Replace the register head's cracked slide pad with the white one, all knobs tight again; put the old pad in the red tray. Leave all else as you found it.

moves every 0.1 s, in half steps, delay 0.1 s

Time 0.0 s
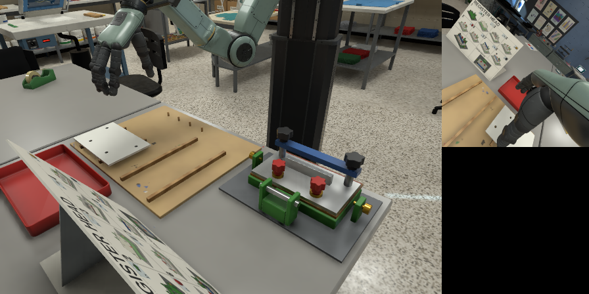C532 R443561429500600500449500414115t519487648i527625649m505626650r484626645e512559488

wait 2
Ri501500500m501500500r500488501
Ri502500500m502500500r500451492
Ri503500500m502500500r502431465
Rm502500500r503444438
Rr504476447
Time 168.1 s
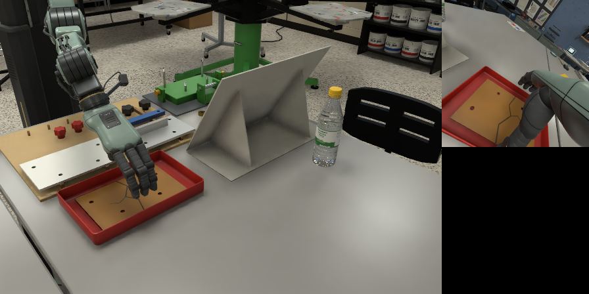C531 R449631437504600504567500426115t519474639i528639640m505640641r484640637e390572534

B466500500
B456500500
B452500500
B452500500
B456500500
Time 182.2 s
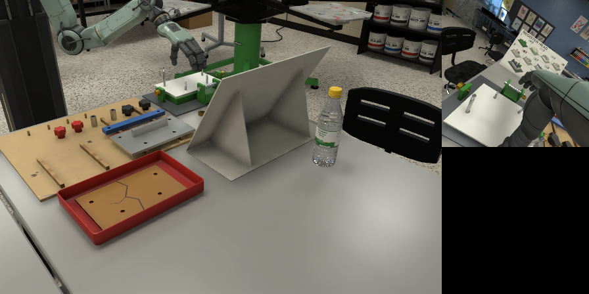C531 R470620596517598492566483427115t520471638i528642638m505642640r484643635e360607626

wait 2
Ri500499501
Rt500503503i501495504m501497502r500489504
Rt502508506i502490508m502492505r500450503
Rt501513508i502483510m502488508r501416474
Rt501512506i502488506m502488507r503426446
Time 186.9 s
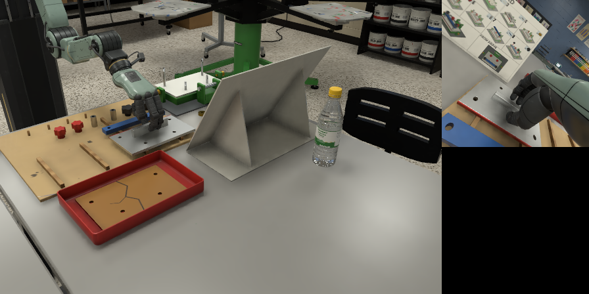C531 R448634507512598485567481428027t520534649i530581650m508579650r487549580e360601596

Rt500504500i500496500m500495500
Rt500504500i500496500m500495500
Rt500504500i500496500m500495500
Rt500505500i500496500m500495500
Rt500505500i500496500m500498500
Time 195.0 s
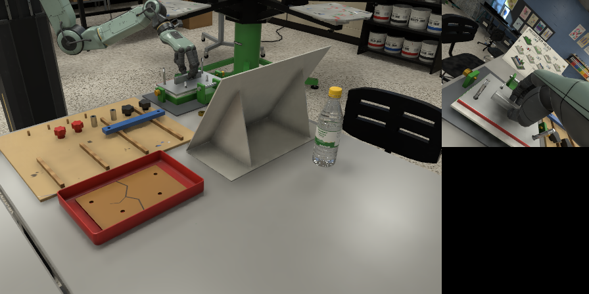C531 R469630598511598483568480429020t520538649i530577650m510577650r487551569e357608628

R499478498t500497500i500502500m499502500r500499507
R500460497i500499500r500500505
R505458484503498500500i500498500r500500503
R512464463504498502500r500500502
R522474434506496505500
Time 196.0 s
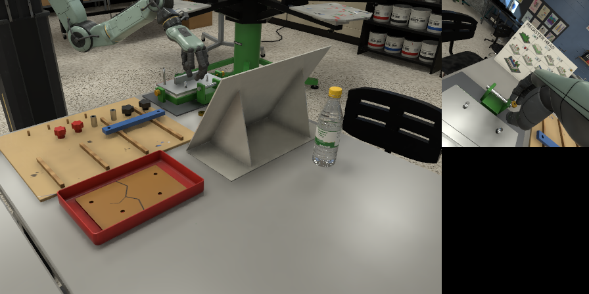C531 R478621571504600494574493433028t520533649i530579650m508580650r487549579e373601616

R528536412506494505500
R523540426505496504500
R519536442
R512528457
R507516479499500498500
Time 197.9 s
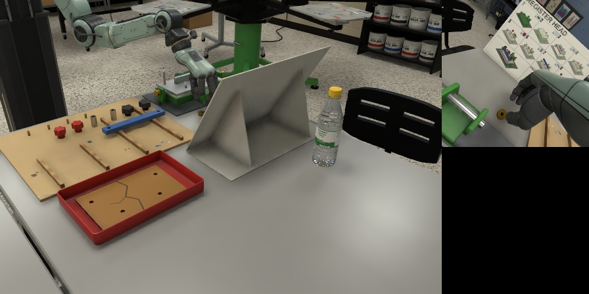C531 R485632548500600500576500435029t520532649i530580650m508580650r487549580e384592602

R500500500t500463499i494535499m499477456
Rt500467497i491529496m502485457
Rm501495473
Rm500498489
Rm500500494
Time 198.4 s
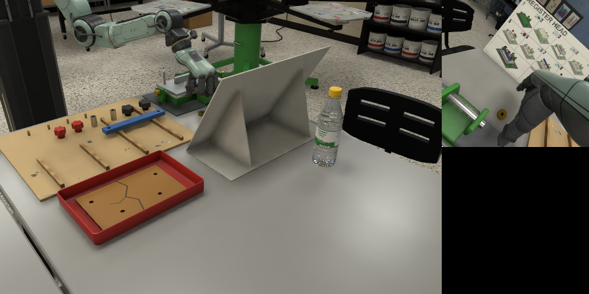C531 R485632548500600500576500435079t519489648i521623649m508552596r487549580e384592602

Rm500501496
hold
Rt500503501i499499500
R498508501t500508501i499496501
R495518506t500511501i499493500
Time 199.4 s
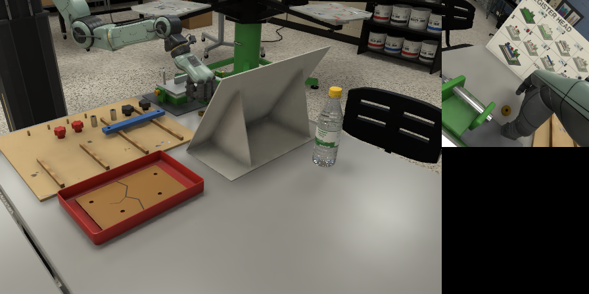C531 R484636550500600500576500435054t519507649i519607650m508553590r487549580e382594603

Rt501511485i501490488
Rt502509484i502491484
Rt502505488i502492487
R500510500t501506494i501496493
R500526500t501506497i501496497
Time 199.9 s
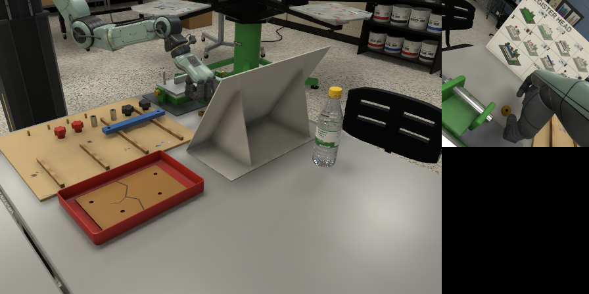C531 R484637550500600500576500435030t522522631i522589632m508553590r487549580e382594603

R498538501t500503499i500497499
R498542501i500497500
R500536500i500498500
R500526500t500501500
R499516498t501506498i501495498m500500497r500500498
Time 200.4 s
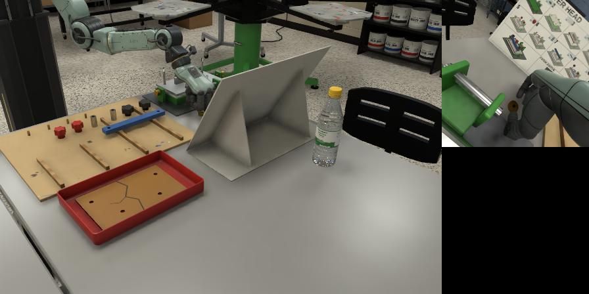C531 R484646550500600500576500435024t522526629i522585630m508553590r487549580e381594604

Rt500501500i500498500m500500499r500499500
R500502500i500501501m500500501r500500501
hold
Rt500498501i500502500
Rt500498501
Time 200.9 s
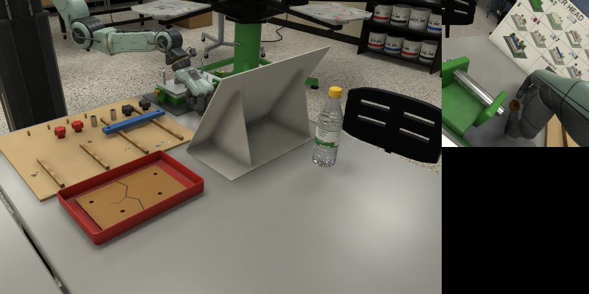C531 R484647550500600500576500435021t522529629i523585630m508553590r487549580e381594604

hold
hold
Rt501497501
R500504500
hold
R498504501
R498502501
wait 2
Rt500501500i500498500
Rt500504500i501495500
hold
Rt500504500i501495500
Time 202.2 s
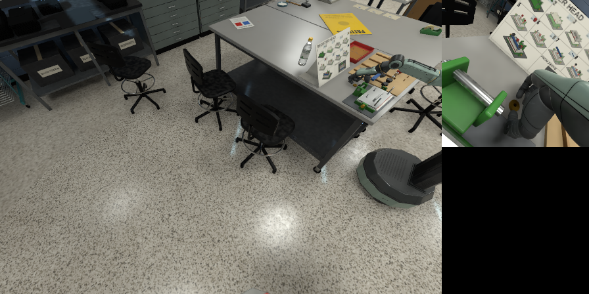C556 R753733546500600500428500570020t523529629i523583630m508553590r487549580e852680485

Ri500495500
Rt500502500i500495500
Rt500502500i500495500
Rt500503500i501495500
Rt500499500i500499500
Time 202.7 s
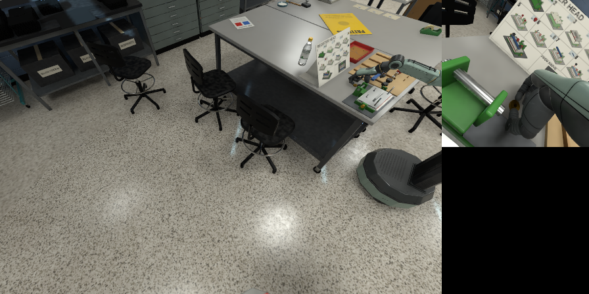C556 R753733546500600500428500570011t522534629i524575631m508553590r487549580e852680485

Rt500502499i500498499m500500498r500500498
Ri500497498m500499496r500500496
R500502500t500504499i500496499
Rm500500496r500500496
Ri501496498m500500496r500500497
Rm500500496r500500497
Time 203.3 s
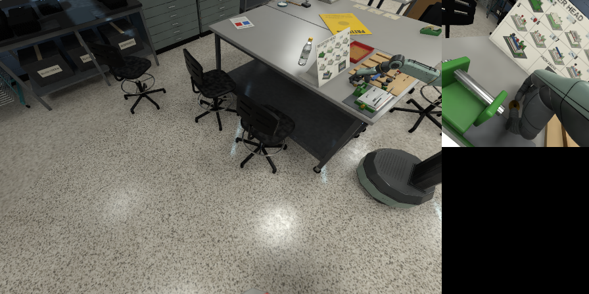C556 R753732546500600500428500570010t522534629i524575631m508552585r487549575e853680485

Rm500500496r500501497
hold
Rm500501497r500501497
hold
hold
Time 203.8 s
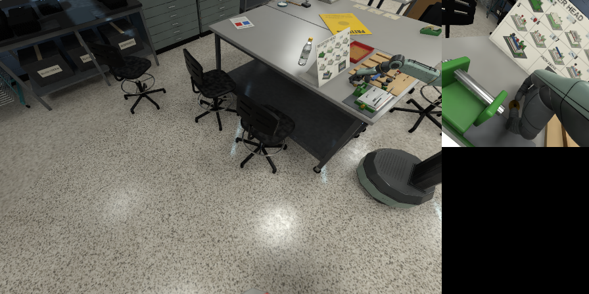C556 R753733546500600500428500570011t522534629i524575630m508553579r487550570e853680485

R500494500
R500488500
R499482501i500496499r500501500
R500480500t500501498i500497499m500500501r500500501
R500480500t500501499m500500502r500500502
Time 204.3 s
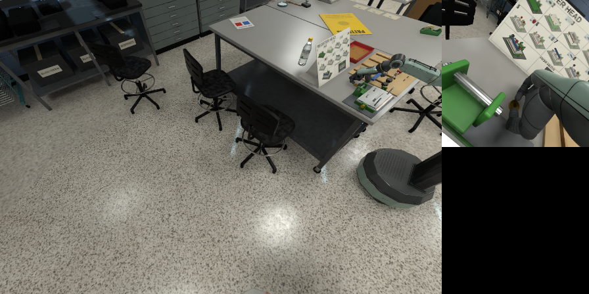C556 R753730546500600500429500570011t522535629i524575631m508553578r487551569e852680485

R500482500m500500503r500499502
Rr500499502
hold
hold
hold
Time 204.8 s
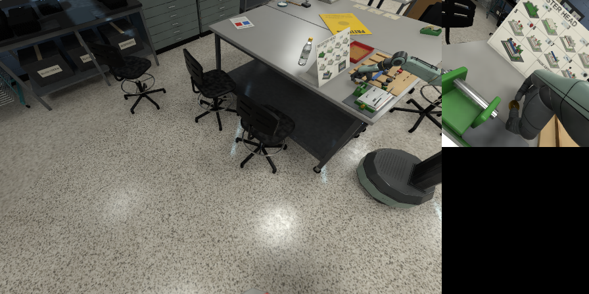C556 R753727546500600500429500570011t523534629i524575631m508553581r487549572e852680485

R501482499
R502464496
R508454482500506500500
R515452465499514499500
R524454446499522499500
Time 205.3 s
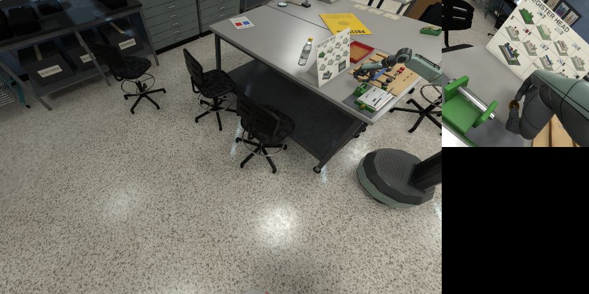C556 R755719543500600500431499572011t523534629i524575631m508553581r487549572e852680484

R530458432499528499500
R535464425499532499500t500502499
R534468424499532499500i501496499
R531476429500530497500t500503498i501495498m500500499r500501499
R527486438500526497500m500500498r500501498
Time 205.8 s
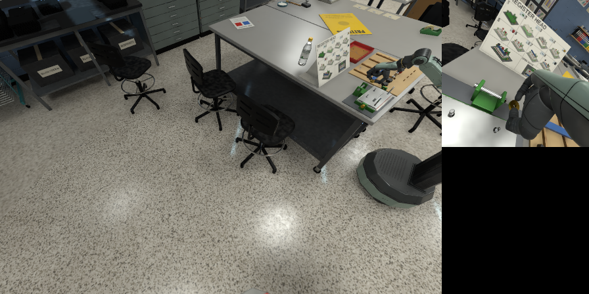C556 R764708523499600500455499590010t523535629i524575631m508553581r487550572e857685472

R521506452497514497500r500501498
R514522468497504497500m500500498
R508532485
R503534494t500502499i500496499m501500500
R500520500m500500502r500499501
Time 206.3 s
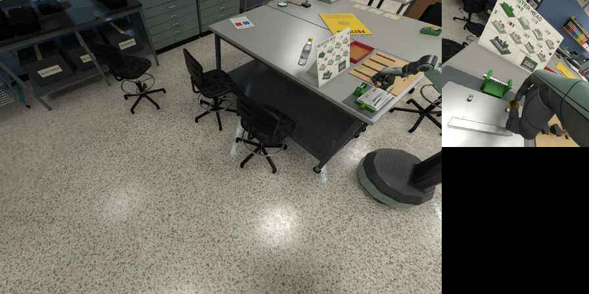C556 R768713515500600500461500592010t523535629i524575631m508553579r487551570e860687468

Rr500499502
R500500500i501496498m500500502
hold
hold
hold
R501500501
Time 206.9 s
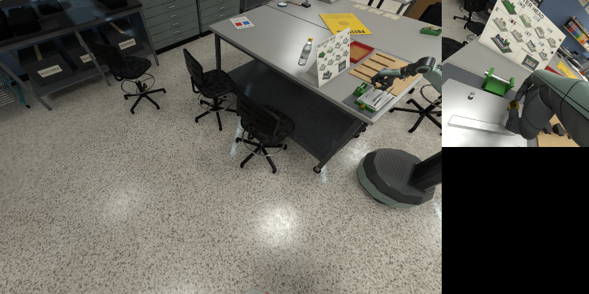C556 R767714515500600500461501592010t523535629i524575631m508553581r487550572e861687468

R501502504501500501500
R501504504
R501506501
R500508500
R500510500
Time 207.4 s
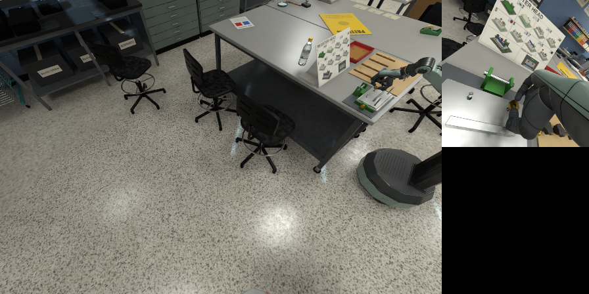C556 R767715516499600500461500592010t522535629i524575631m508553581r487550572e861688468

R500512500
R500516500
hold
Ri501494498m500500499r500501499
Rt500503499
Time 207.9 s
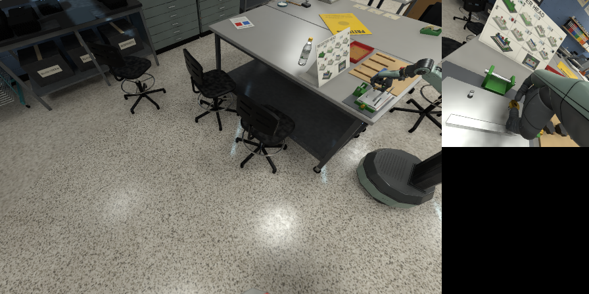C556 R768717516500600500461500592009t522535629i524574631m508553581r487550572e862688468

R501502501m500500498r500501498
Rm500500498
Rm500500498
Rr500500499
hold
R500500500
hold
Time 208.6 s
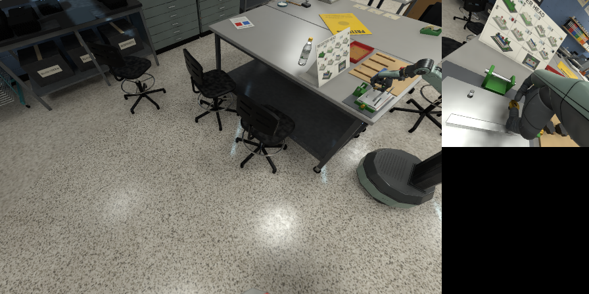C556 R768717516500600500461500592009t523536629i524574631m508553578r487551569e862688468

hold
hold
hold
R500502503t500501500i500498499
Rt500499500i500501500
hold
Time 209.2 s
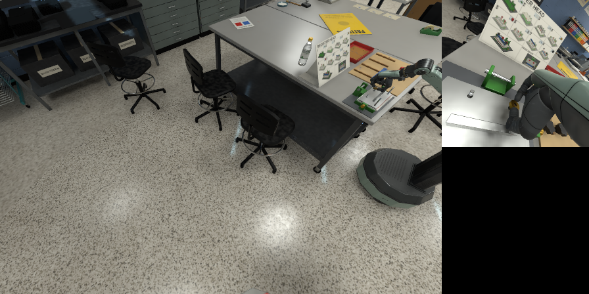C556 R768717516500600500461500592009t523535629i524574631m508553578r487551569e862688468

Rt500499500
Rt500499500i500502500
Rt500497500i500503500
Rt500493502i499507500m500500502r500499502
Rt500489501i499510499m500499506r500498506
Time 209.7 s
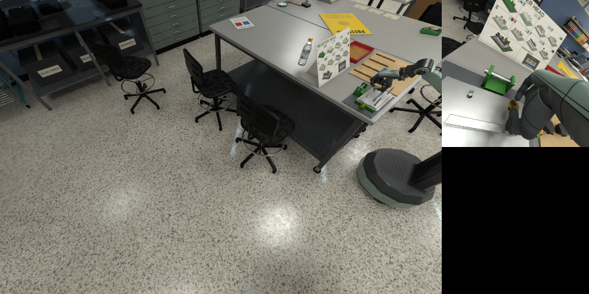C556 R768717516500600500461500592015t523532629i524579631m508553579r487550570e862688468

Rt500489499i499508499m500500507r500499507
Rt499490499i499504499m500500507r500499506
Rm500500505r500499504
hold
Rm500500502r500500502
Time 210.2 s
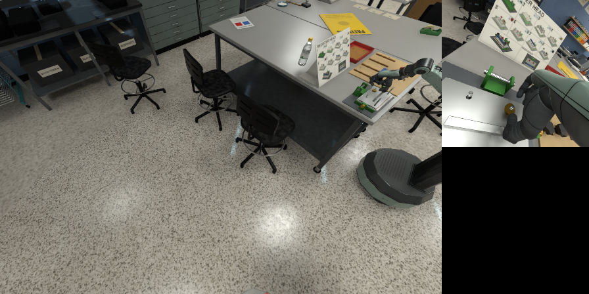C556 R767717516500600500461500592029t522521628i522586630m508552588r487548579e861688468

Rt500499500
Rt501500501
R502502496
R502486496t501501501
R500466497
R493454493t500503500
R485456484500498500500t499504500
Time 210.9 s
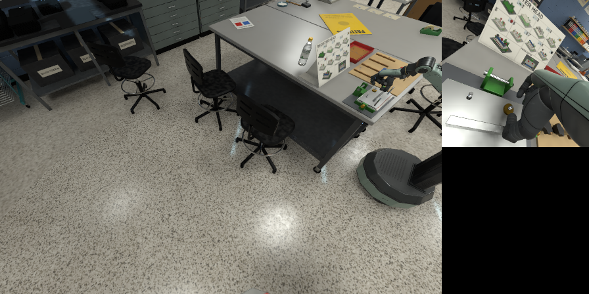C556 R768713516500600500461500592028t523522629i522586630m508552590r487548580e861688468

R471464464499490499500
R456470445496482496500
R444476432495476494500
R437482424495472494500
R436486423493472495500
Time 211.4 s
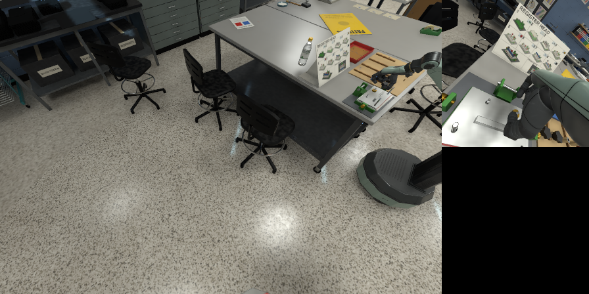C556 R758704504502600498450503587024t522526629i522586630m508552590r487548580e852683466

R436488423493472495500
R436490423494472497500
R436490420494470497500
R436492420493470495500
R436494423493472495500
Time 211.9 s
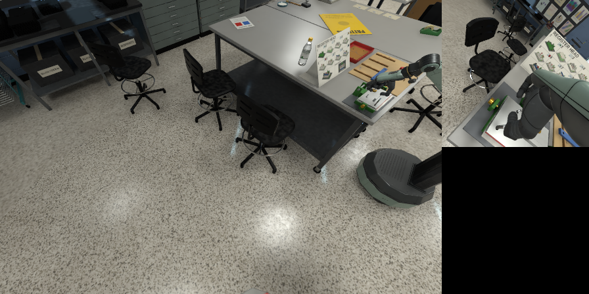C556 R739700480510599494427511567024t522526629i522586630m508552590r487548580e836673460

R437496424493472498500
R440496427493474498500
R448496436496482498500
R456496445497490500500
R466498456
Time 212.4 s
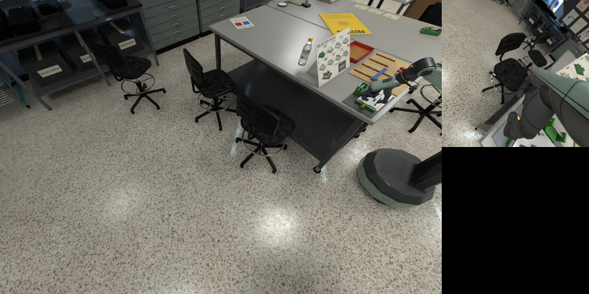C556 R725699461515599493415517550024t522526629i522586630m508552590r487548580e826664456

R473498467
R485498484
hold
R501500501
hold
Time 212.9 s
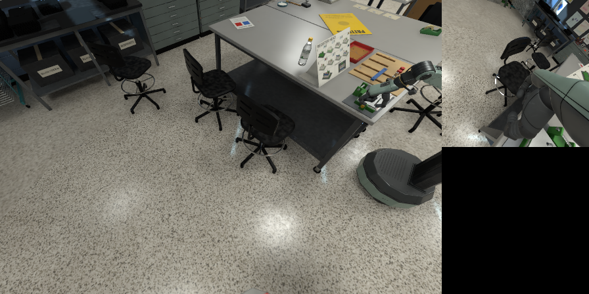C556 R719699454515599492414517548024t522526629i522586630m508552590r487548580e822659452

hold
hold
hold
R498496489500488508500
R496492477501474516500
R497490473502470517500
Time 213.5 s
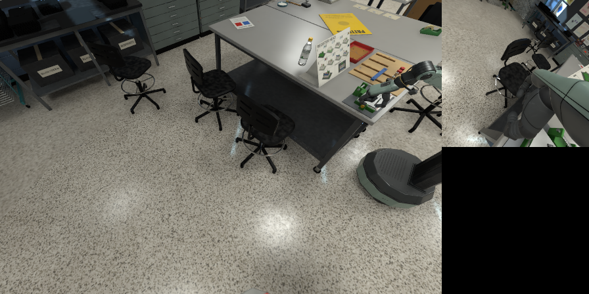C556 R718699453513599492412515545024t522526629i522586630m508552590r487548580e823660452

R497490473499470517500
R496492474499470517500
R496492474500470518500
R496490474500470518500
R496492474499470517500
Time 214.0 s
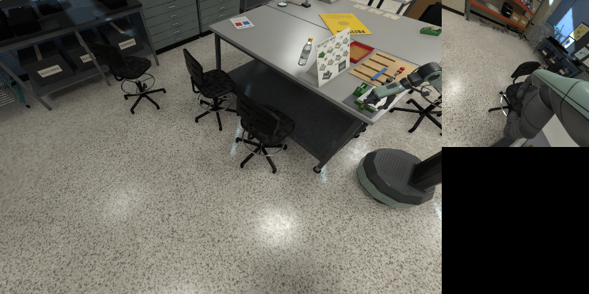C556 R717696445498600495402499518024t522526629i522586630m508552590r487548580e830667452

R494492476499470517500
R496492477499470517500
R496490477499470517500
R497494476499470517500
R496492474499470517500
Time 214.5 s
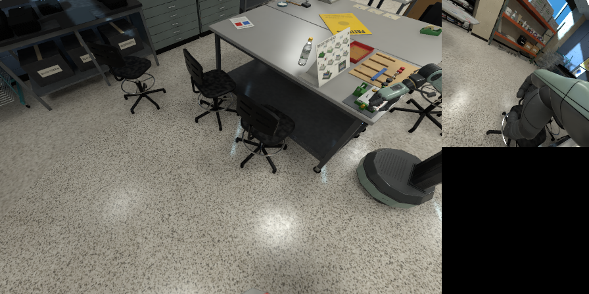C556 R715693438483598493402482488024t522526629i522586630m508552590r487548580e834672454

R494490476499470517500
R494492476498470518500
R494494478499472517500
R498496489498484510500
hold
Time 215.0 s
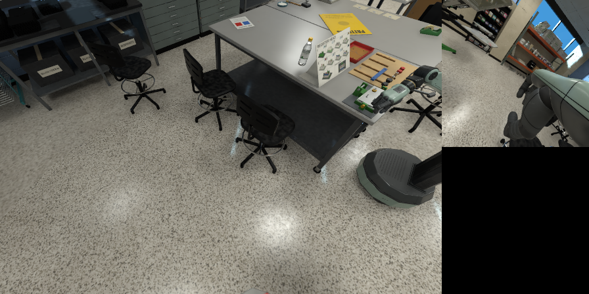C556 R712691431469594486415466460024t522526629i522586630m508552590r487548580e836673456

hold
R500500500500500500500
hold
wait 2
R508498485503498494500
R519496467506496489500
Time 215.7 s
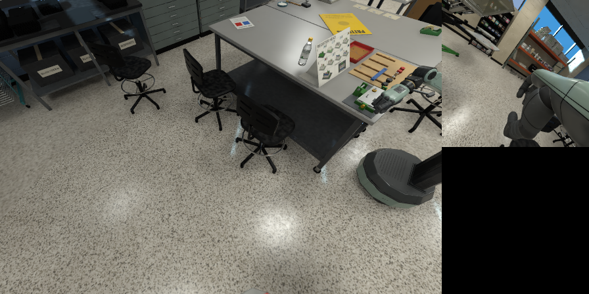C556 R713691431469594485415466460024t522526629i522586630m508552590r487548580e836673456

R530494449509496483500
R537492434512494478500
R542488422517494474500
R547488415517494471500
R550490412517492471500
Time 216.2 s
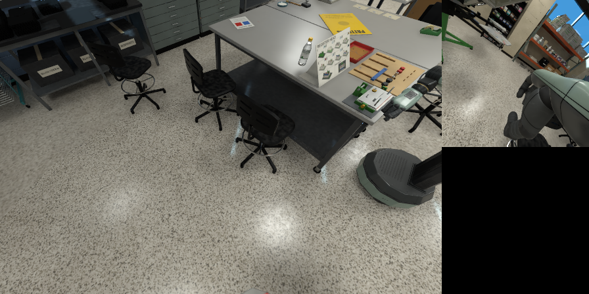C556 R722689416486599494413485454024t522526629i522586630m508552590r487548580e833670448

R550490412517492471500
R550490412517492468500
R550490412517492468500
R548490416516492472500
R545490422514494474500
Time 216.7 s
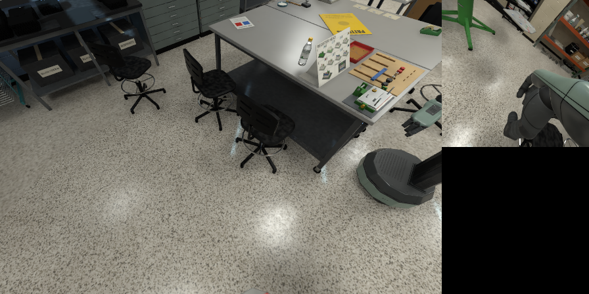C556 R737687392514598511417518448024t522526629i522586630m508552590r487548580e826659432

R539492433514494477500
R533494444511494482500
R525496456508496485500
R519496467506498489500
R509496483
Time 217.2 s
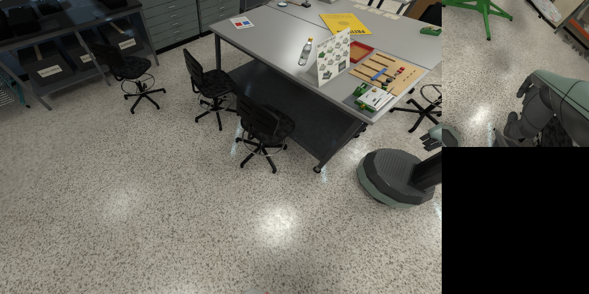C556 R749685375533591524426541447024t522526629i522586630m508552590r487548580e822646417

hold
hold
R501500501
hold
hold
